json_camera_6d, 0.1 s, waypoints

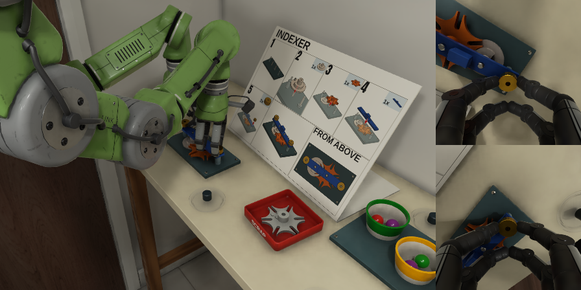R -18 3 902, -6 82 57, -20 55 -81, 20, tips 18 -18 146, 18 17 146, -18 6 142, -18 -6 142. L -80 -73 1013, 7 75 66, -89 -25 38, 19, tips 19 17 146, 18 -19 146, -18 -6 142, -18 6 142. Base. Camera 569, -1 -83 -56
{"right": {"position": [-0.018, 0.003, 0.902], "rotation": [0.979, 0.163, -0.125, -0.195, 0.553, -0.810], "gripper": 0.020, "thumb": [0.018, -0.018, 0.146], "index": [0.018, 0.017, 0.146], "middle": [-0.018, 0.006, 0.142], "ring": [-0.018, -0.006, 0.142]}, "left": {"position": [-0.080, -0.073, 1.013], "rotation": [-0.448, 0.615, -0.649, -0.891, -0.247, 0.381], "gripper": 0.019, "thumb": [0.019, 0.017, 0.146], "index": [0.018, -0.019, 0.146], "middle": [-0.018, -0.006, 0.142], "ring": [-0.018, 0.006, 0.142]}, "base": [0.000, 0.000, 0.000]}

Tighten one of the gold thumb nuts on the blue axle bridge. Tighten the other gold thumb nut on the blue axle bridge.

{"right": {"position": [-0.011, -0.003, 0.910], "rotation": [0.584, 0.512, -0.630, -0.811, 0.337, -0.477], "gripper": 0.005, "thumb": [0.018, -0.003, 0.140], "index": [0.018, -0.004, 0.137], "middle": [-0.018, -0.002, 0.138], "ring": [-0.018, 0.002, 0.138]}, "left": {"position": [-0.071, -0.069, 1.007], "rotation": [-0.930, 0.314, -0.191, -0.338, -0.526, 0.780], "gripper": 0.005, "thumb": [0.018, 0.002, 0.140], "index": [0.018, 0.003, 0.137], "middle": [-0.018, 0.003, 0.138], "ring": [-0.018, -0.004, 0.138]}, "base": [0.000, 0.000, 0.000]}
